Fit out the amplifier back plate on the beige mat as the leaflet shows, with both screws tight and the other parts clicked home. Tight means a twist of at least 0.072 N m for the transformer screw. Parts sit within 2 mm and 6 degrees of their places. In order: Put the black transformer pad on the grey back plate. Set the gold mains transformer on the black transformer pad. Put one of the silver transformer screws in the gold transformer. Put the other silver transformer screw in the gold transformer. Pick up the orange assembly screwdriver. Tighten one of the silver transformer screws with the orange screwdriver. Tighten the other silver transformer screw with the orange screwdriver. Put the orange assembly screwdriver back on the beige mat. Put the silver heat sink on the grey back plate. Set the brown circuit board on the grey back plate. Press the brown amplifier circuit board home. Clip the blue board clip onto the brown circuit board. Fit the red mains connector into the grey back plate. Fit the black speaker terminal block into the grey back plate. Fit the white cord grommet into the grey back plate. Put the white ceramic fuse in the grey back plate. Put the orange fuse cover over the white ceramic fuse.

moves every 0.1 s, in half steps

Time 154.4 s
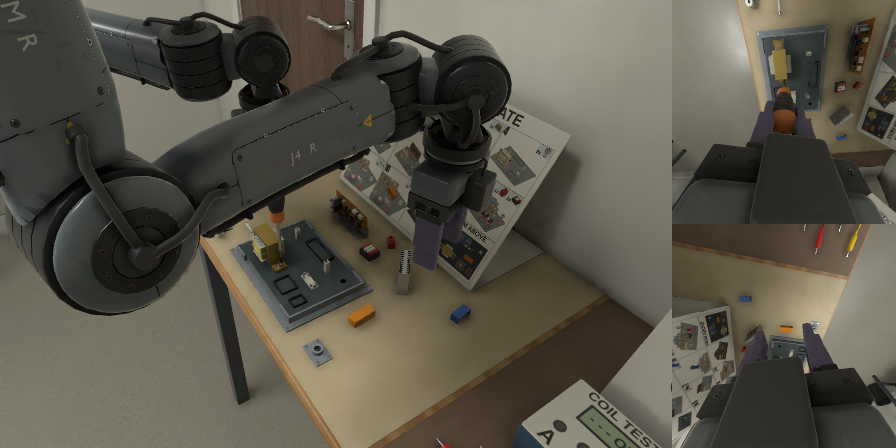C539 R531602361501600499440500420052e464550311 L478609406499600504595500531028e393551425

L500504500
L500504500
L500506500
hold
L499504498
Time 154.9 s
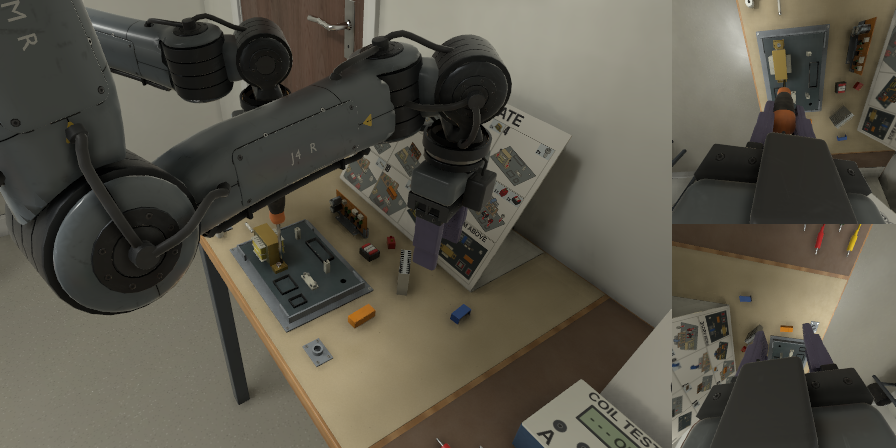C539 R531602361501600499440500420052e464550312 L478610406498600504595501531028e393551425

hold
hold
L498504501
hold
L498506501
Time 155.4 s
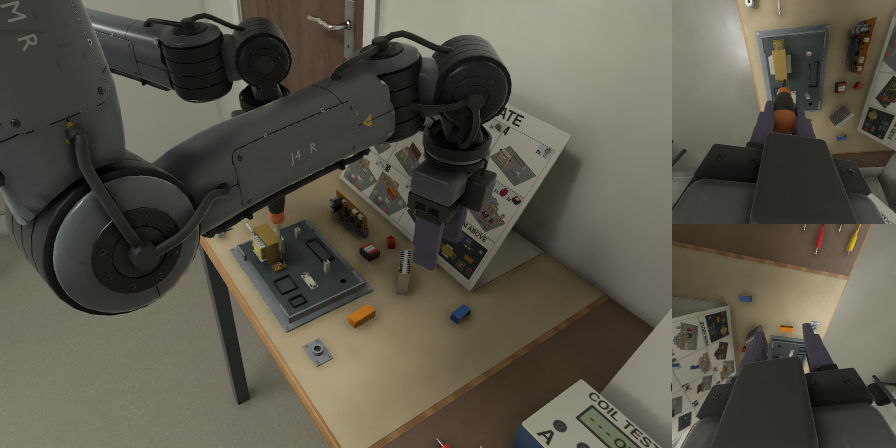C539 R531602361501600499440500420052e464550312 L478610406498600504595500531028e393551425

hold
L499508498500504500500
L497508497502516499500
L497506500499530498500
L498506501499534498500
